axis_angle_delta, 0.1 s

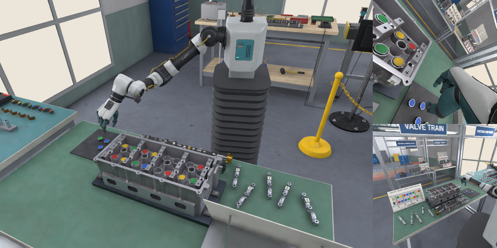R 483 -613 168, -9 -24 -97, 94 -35 0, 25, tips 15 19 124, 15 74 125, 6 44 74, -10 40 66, -21 39 60. Base. Camera 1386 -73 853, -81 -15 -57, -17 99 -3

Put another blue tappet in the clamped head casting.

position: -1.4 -2.6 -4.8; rotation: -0.75 0.12 -0.65 2.3; gripper: 2.5; thumb: 0.0 0.0 0.0; index: 0.0 0.0 0.0; middle: 0.0 0.0 0.0; ring: 0.0 0.0 0.0; little: 0.0 0.0 0.0
base: 0.0 0.0 0.0
